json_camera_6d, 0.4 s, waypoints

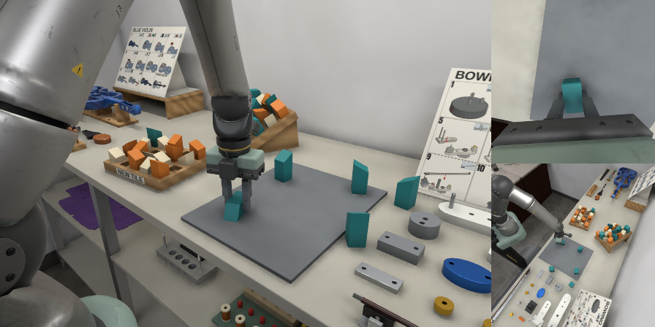R -17 85 734, 4 91 41, 93 12 -36, 31. Base. Camera 406, -4 -91 -41
{"arm": {"position": [-0.017, 0.085, 0.734], "rotation": [0.376, -0.393, 0.839, 0.926, 0.119, -0.359], "gripper": 0.031}, "base": [0.000, 0.000, 0.000]}

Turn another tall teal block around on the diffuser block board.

{"arm": {"position": [-0.017, 0.073, 0.730], "rotation": [0.416, -0.387, 0.823, 0.908, 0.136, -0.395], "gripper": 0.021}, "base": [0.000, 0.000, 0.000]}
